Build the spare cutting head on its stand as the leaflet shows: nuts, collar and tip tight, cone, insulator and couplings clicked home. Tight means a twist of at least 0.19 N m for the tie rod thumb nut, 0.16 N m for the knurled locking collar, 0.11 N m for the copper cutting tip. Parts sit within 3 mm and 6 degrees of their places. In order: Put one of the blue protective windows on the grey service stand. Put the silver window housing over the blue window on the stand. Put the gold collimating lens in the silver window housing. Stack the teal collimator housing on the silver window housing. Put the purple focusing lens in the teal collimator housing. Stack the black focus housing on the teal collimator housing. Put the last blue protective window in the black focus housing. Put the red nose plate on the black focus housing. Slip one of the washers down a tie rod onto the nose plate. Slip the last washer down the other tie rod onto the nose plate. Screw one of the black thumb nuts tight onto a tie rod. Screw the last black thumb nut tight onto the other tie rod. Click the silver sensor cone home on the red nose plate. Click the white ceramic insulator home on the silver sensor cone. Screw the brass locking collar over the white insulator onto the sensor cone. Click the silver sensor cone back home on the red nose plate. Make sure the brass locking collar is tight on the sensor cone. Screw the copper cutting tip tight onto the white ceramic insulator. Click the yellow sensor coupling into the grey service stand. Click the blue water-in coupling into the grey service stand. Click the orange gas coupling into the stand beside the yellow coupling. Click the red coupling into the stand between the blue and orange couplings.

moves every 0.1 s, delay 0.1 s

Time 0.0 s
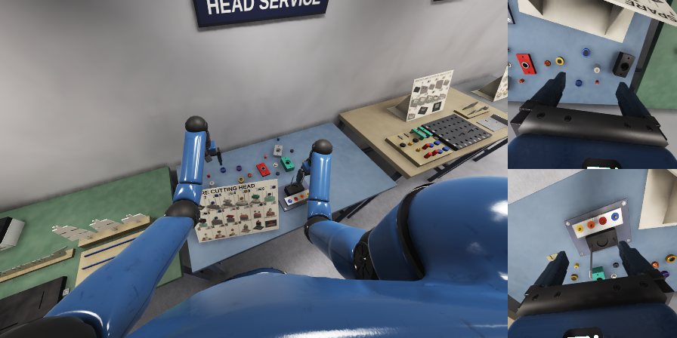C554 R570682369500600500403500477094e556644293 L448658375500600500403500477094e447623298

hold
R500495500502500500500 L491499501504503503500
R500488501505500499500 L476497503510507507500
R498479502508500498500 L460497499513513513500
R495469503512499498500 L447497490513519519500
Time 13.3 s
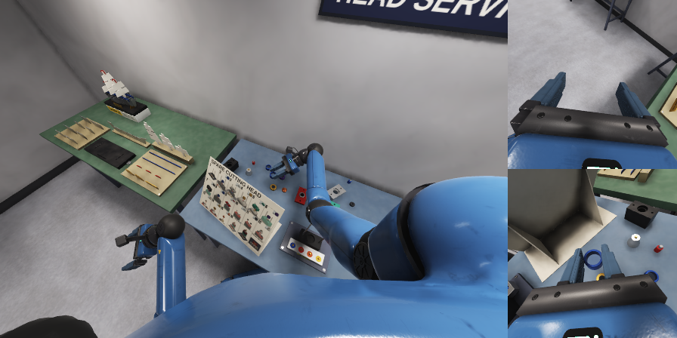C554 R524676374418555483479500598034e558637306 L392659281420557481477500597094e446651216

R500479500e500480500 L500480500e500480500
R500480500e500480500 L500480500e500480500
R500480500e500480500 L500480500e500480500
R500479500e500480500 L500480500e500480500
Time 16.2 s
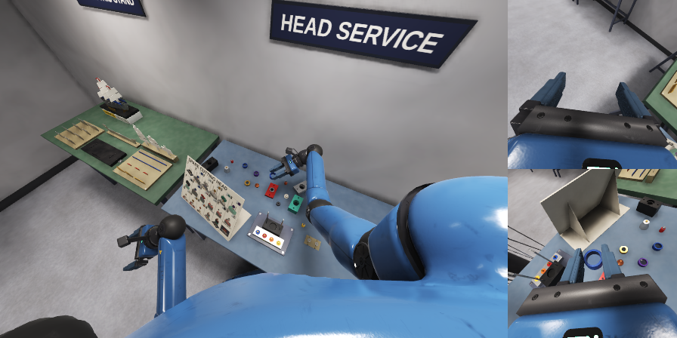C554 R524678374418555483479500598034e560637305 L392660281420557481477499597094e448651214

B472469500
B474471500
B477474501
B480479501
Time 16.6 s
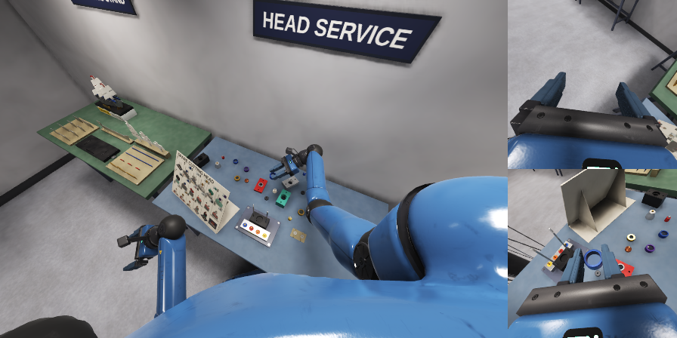C554 R524678374418555483479500598034e558637306 L392660281420557481477499597094e446651216

B484483500
B489487500
B494492500
R498500502500500500500
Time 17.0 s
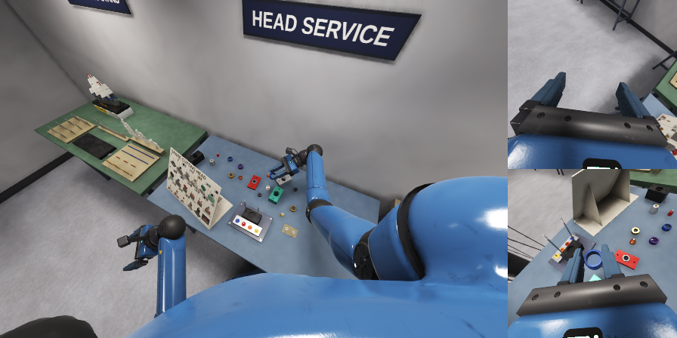C553 R523677374418554483479500598034e558637306 L392660281420557482477499597094e446651216

hold
R498500501
hold
hold
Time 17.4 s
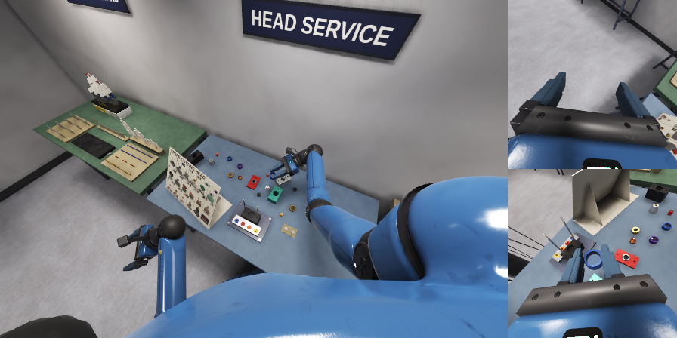C554 R524678374418555483479500598034e559637305 L392661280420557481477500597094e447651215

hold
hold
hold
hold
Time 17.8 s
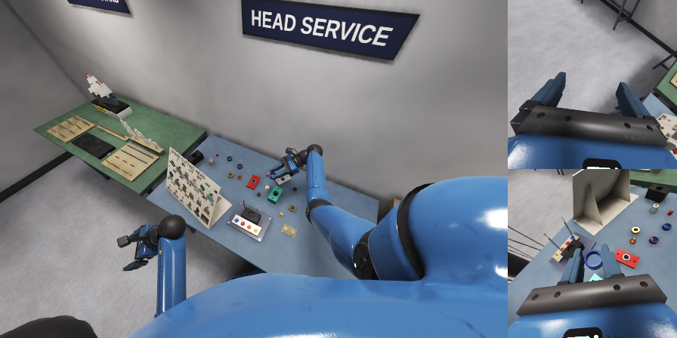C554 R524678374418554483479500598034e558637306 L392660281420557481477499597094e446651216

R498494499500501500500
R497487497500502500500
R494485491500504500500
R489485485500506500500
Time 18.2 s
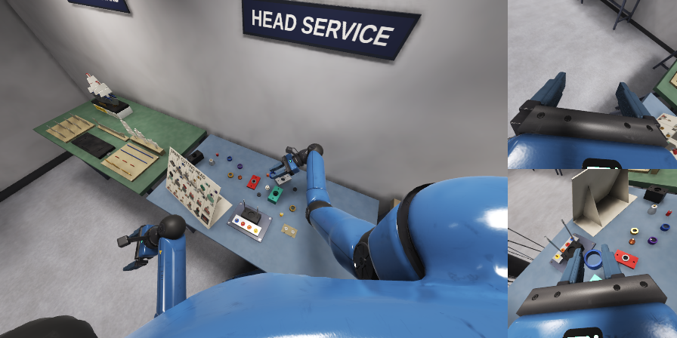C554 R522673372418555486483500599034e557640302 L392661280420557481477500597094e446651215

R482487477500509501500
R475490470500512501500
R469496463500515500500
R466501460500518500500
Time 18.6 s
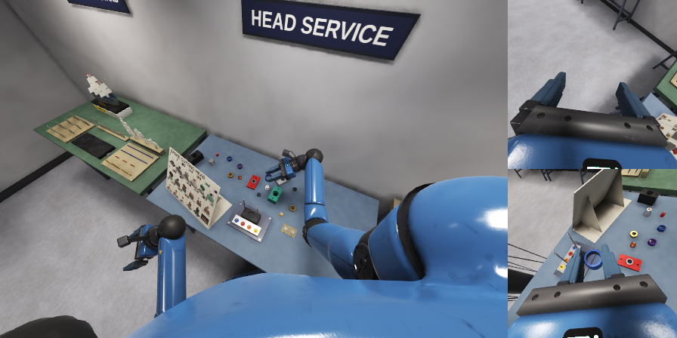C554 R514669362417555498498500600034e552649280 L392660281420557481477500597094e446651215

R466506460500518501500
R469510462500517501500
R476512468500513501500
R483514476500509501500
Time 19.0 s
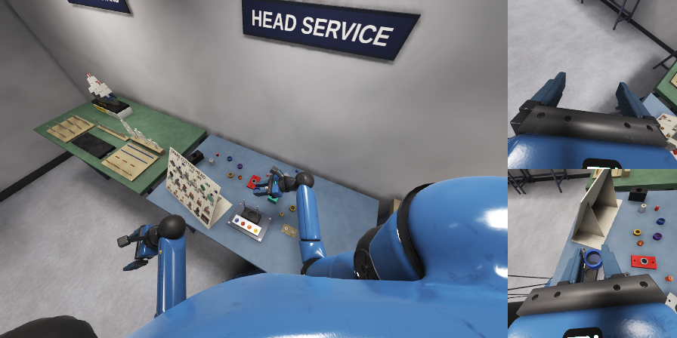C553 R500673345419555520524500597034e550652252 L392660281420557481477500597094e447651216

R490515486500505501500
R495512494500503500500
R498508498
hold
